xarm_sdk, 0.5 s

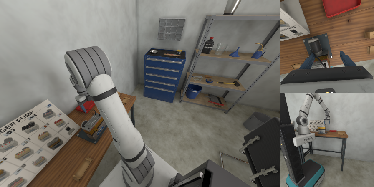R 556 -41 979, -3 4 -100, 19 -98 -4, 85. Base. Head -51 40. Camera -28 90 1496, 49 -59 -64, -77 -63 0
arm.set_servo_cartesian([556.0, -40.9, 979.0, -177.6, 1.2, 10.9])
arm.set_gripper_position(655)
base.move(0.0, 0.0, 0.0)
head.move(-50.8, 40.1)

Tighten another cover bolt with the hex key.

arm.set_servo_cartesian([567.7, -58.6, 977.0, -180.1, -0.2, 6.3])
arm.set_gripper_position(614)
base.move(0.0, 0.1, 0.0)
